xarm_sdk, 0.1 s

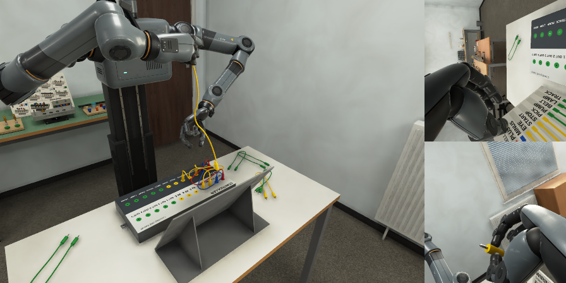R 498 -32 650, -57 70 -44, 71 68 17, 1, tips 16 33 107, 25 56 109, 6 45 65, -13 42 57. L 422 41 313, 67 -32 -67, 43 90 0, 24, tips 17 -27 124, 25 -67 124, 6 -67 125, -13 -40 67. Base. Camera 1104 -448 763, -68 57 -46, 63 77 2
right.set_servo_cartesian([498.2, -31.6, 649.9, 158.7, -62.1, 153.0])
right.set_gripper_position(7)
right.move_thumb(16.4, 33.0, 107.5)
right.move_index(24.7, 55.7, 108.6)
right.move_middle(5.6, 45.0, 64.9)
right.move_ring(-13.5, 42.2, 57.5)
left.set_servo_cartesian([422.0, 41.2, 312.9, 179.6, 47.9, 154.3])
left.set_gripper_position(210)
left.move_thumb(17.1, -26.7, 123.5)
left.move_index(25.4, -67.1, 124.4)
left.move_middle(5.6, -66.7, 124.7)
left.move_ring(-13.1, -40.4, 66.6)
base.move(0.0, 0.0, 0.0)

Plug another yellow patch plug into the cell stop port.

right.set_servo_cartesian([498.1, -23.9, 650.9, 158.5, -62.1, 153.4])
right.set_gripper_position(0)
right.move_thumb(17.8, 36.4, 106.2)
right.move_index(24.8, 52.4, 107.5)
right.move_middle(5.6, 45.0, 64.8)
right.move_ring(-13.3, 42.2, 57.4)
left.set_servo_cartesian([421.6, 40.7, 313.0, 179.6, 47.9, 154.2])
left.set_gripper_position(213)
left.move_thumb(17.1, -26.8, 124.3)
left.move_index(25.8, -67.1, 124.4)
left.move_middle(5.6, -66.8, 124.8)
left.move_ring(-13.0, -40.5, 66.6)
